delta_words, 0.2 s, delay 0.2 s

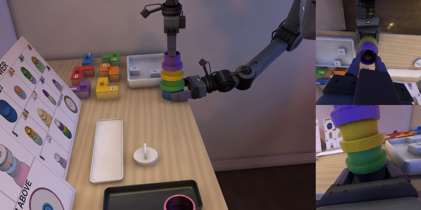R 34 537 1024, -98 9 -18, -18 0 98, 81. L 37 374 1023, 0 100 0, -4 0 -100, 44. Base. Camera 557, -2 50 86, 100 3 0

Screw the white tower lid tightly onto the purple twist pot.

R right 0 tipaway 0 close 9 L up 5 near 1 tipaway 0 B500500500
